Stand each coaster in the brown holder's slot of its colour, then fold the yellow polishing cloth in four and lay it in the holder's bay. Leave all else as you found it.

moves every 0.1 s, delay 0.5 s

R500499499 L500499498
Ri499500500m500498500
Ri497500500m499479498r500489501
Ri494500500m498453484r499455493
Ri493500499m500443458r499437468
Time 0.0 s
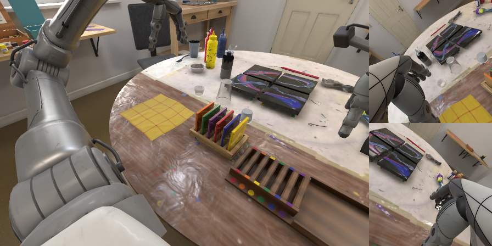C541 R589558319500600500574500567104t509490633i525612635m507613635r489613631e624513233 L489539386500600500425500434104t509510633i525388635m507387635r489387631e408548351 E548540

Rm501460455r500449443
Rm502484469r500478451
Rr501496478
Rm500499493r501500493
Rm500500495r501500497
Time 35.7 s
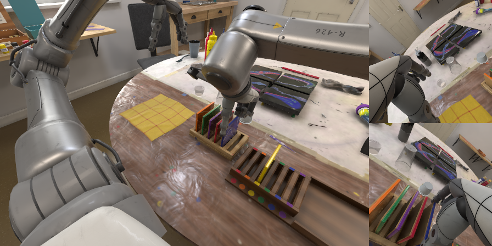C541 R534581345500600500571500570066t509493634i517605637m507546576r489543567e585521273 L487539388500600500425500434104t509510633i525388635m507387635r489387631e405547353 E548540

Rt500517501i500487502m500500497r500500497
Rt500517501m500500497r500500497
Rt500516501m500500497r500500497
Rt499516501i500485502m500500497r500501497
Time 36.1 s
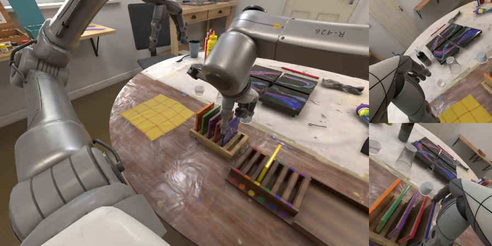C541 R534581345500600500571500570060t510499635i517603637m507547579r489544570e585521273 L487539388500600500425500434104t509510633i525388635m507387635r489387631e406547353 E548540

R500497499t499516501m500500497r500501497
R500495498t499516501m500500497r500501497
R500492498t500517501m500500497r500501498
R499491498t500517500i501486501m500501498r500501499
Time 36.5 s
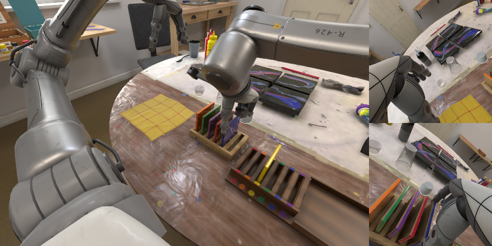C541 R534581345500600500571500570058t510501635i516603637m507547574r489543566e585521273 L487539388500600500425500434104t509510633i525388635m507387635r489387631e406547353 E548540

R499490499t500517500r500502499
R499488499t499517501m500501499
R500485499t500516501
R500482498t499516501
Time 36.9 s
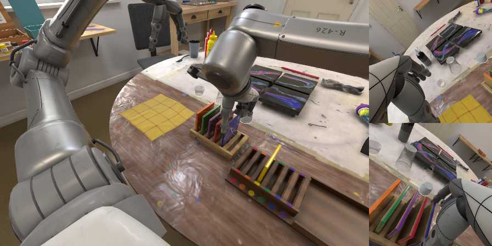C541 R534580345500600500571500570059t510500635i516602637m507547570r489544562e585521273 L487539388500600500425500434104t509510633i525388635m507387635r489387631e406547353 E548540

R499480498t499517501i499488502
R499478499t499517501
R500476500t500516501
R501474499t499515501i500485502
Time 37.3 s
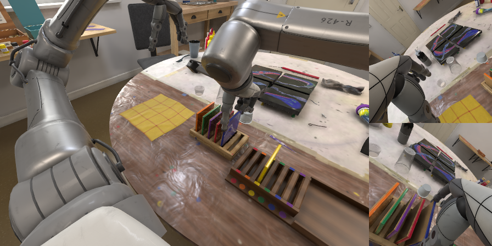C541 R533577345500600500571500570058t510501634i517601637m507548568r489546560e584519273 L487539388500600500425500434104t509510633i525388635m507387635r489387631e406547353 E548540

R501473497t499515501e496483495
R502474495t499516501e496478492
R506478489t500517501e502481489
R511482484t500517500
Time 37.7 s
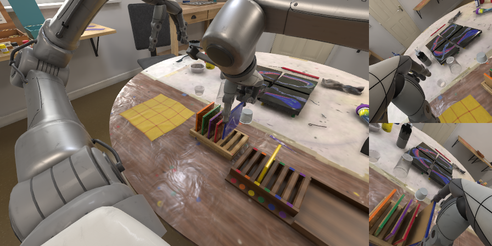C541 R533569344500600500571500570059t510501635i516603637m507548568r489547560e583514272 L487539388500600500425500434104t509510633i525388635m507387635r489387631e405547353 E548540

R513488481t499517500
R513494479t499516501
R513498478t499516501
R513499478t499517501
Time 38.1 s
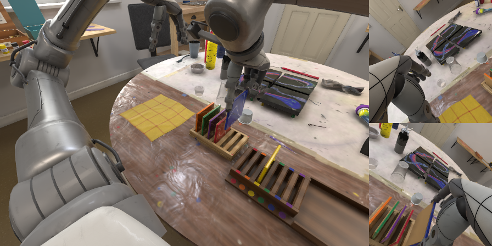C541 R534559344500600500571500570059t510500635i516602637m507548568r489547560e582507269 L487539388500600500425500434104t509510633i525388635m507387635r489387631e405547353 E548540

R513500478t499517501
R513500479t499517501
R513499479t499517501
R514498479t499517501
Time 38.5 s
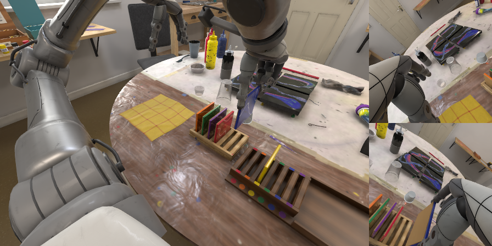C541 R539554337500600500571500570059t510500634i516602637m507548568r489547560e588503263 L487539388500600500425500434104t509510633i525388635m507387635r489387631e405547353 E548540

R515499479t499517501
R515499479t499517501
R514499478t499517500i501486501
R513498478t499517500
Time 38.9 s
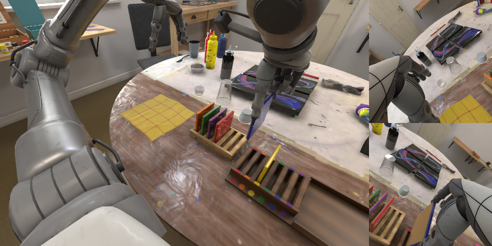C541 R544554328500600501571500570059t510500634i516602637m507548568r489547560e596502257 L487539388500600500425500434104t509510633i525388635m507387635r489387631e405547353 E548540

R513498479t499517500
R512498479t499516501
R511499479t499516501
R511501480t499516501
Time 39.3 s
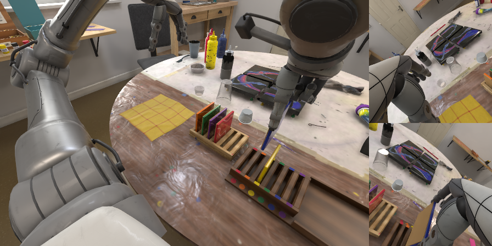C541 R553555318500600500571500570059t510500635i516602637m507548568r489547560e606502249 L490540386500600500425500434104t509510633i525388635m507387635r489387631e408548351 E548540

R509509484t499516501i500488502
R506518490t499516501
R502522495t499516501i500487502
R500521497t499516501
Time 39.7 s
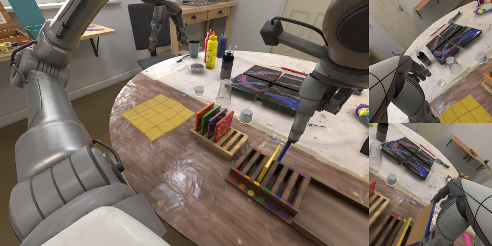C541 R558554310500600500571500570058t510501634i517601637m507548568r489547560e612502242 L490540386500600500425500434104t509510633i525388635m507387635r489387631e408548351 E548540

R500518498t499516500
R500517499t499516500
R500515499t499516500
R500512499t499516501
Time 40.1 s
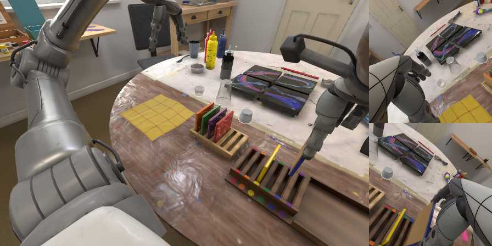C541 R562558304500600500571500570058t510501635i517602637m507548568r489547560e617504238 L490540386500600500425500434104t509510633i525388635m507387635r489387631e408548351 E548540

R499509498t499516501
R499507498t499516501
R499504499t499516501
R500503499t499516501
